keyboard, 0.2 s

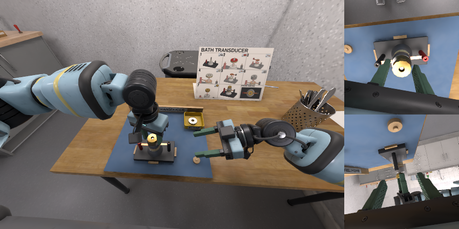R 87 348 196, -90 42 6, -6 0 -100, 66. L -70 359 224, 0 100 0, -93 0 38, 48. Base. Camera 474, 0 72 69, 100 0 0

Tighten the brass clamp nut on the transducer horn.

L> q23
